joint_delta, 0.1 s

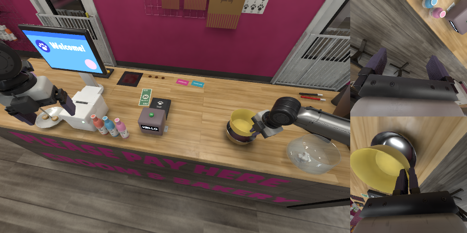R joints 49 84 -61 116 77 -74 121, 416 -463 139, 15 0 -99, -99 -2 -15, 7. L joints 87 36 -63 85 86 -115 48, 581 230 357, 0 0 -100, 0 -100 0, 94. Torso joints 356. Camera 230 -24 677, 56 -19 -80, -32 -95 0

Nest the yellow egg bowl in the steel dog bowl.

R489515495509499516504493
